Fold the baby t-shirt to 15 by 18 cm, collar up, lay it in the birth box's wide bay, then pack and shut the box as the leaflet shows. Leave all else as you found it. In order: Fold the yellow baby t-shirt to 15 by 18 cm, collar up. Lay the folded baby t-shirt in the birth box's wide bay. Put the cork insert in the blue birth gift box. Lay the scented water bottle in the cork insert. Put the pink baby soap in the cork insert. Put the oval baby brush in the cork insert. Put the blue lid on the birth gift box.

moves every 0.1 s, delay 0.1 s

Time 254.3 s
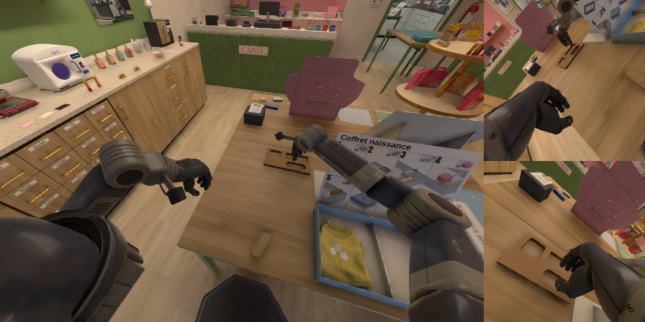C548 R560634380501600504527496596027t515526624i521568625m504568626r487569622l472571609e595584286 L467607317500600500435500424015t515468625i521438625m504438626r487438622l472436609e391600274 E514548

R502503502 L500499498
hold
hold
hold
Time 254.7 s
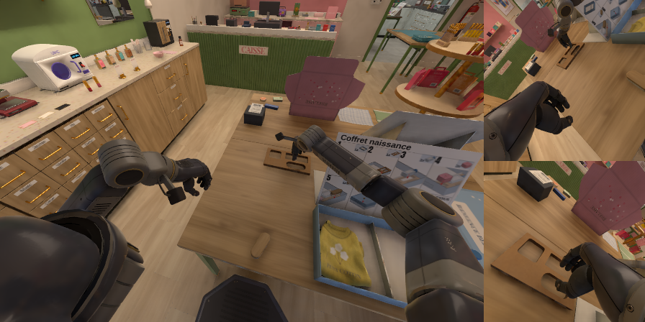C548 R560635382501600505527495596027t515526624i521568625m504568626r487569622l472571609e594585286 L467607317500600500435500424015t515468625i521438625m504438626r487438622l472436609e391600274 E514548

hold
hold
R502499498 L502500499
hold
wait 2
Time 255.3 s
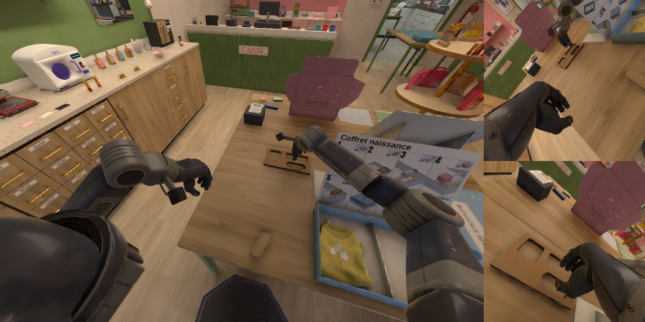C548 R561635382501600505527495596027t515526624i521568625m504568626r487569622l472571609e594585286 L468607317500600500435500424015t515468625i521438625m504438626r487438622l472436609e391600275 E514548

R501503502 L500499498
R502506505
R502509507499501500500
R502512508
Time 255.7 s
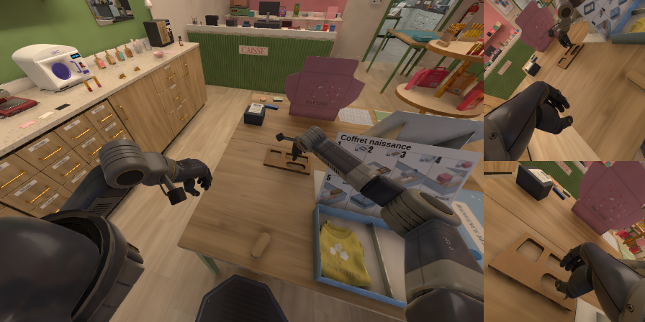C548 R561637384501600505527495596027t515526624i521568625m504568626r487569622l472571609e592585287 L468607317500600500435500424015t515468625i521438625m504438626r487438622l472436609e391600275 E514548

R502515507
R502515506500501500500
R502514503
R501512500500500500500
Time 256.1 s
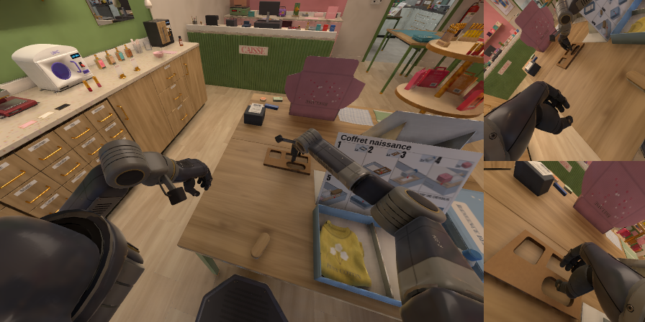C548 R562644387501600503529497596027t515526624i521568625m504568626r487569622l472571609e588587288 L468607317500600500435500424015t515468625i521438625m504438626r487438622l472436609e391600275 E514548

R501509500
R500505500
R499502499
hold
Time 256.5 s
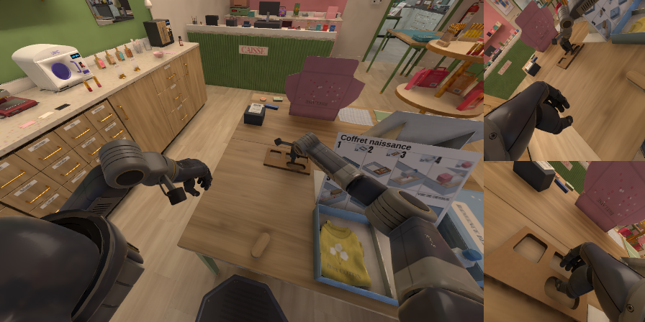C548 R562648387501600503528497596027t515526624i521568625m504568626r487569622l472571609e587589289 L468607317500600500435500424015t515468625i521438625m504438626r487438622l472436609e391600275 E514548

hold
hold
R501500499
R501501498
R501503498
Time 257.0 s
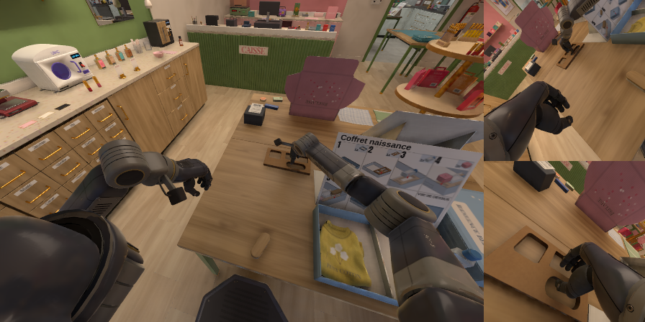C548 R562648387501600503528497596027t515526624i521568625m504568626r487569622l472571609e587589288 L468607317500600500435500424015t515468625i521438625m504438626r487438622l472436609e391600275 E514548

R501504498
R500504498
R500504498e500499501
R501504498e500499501
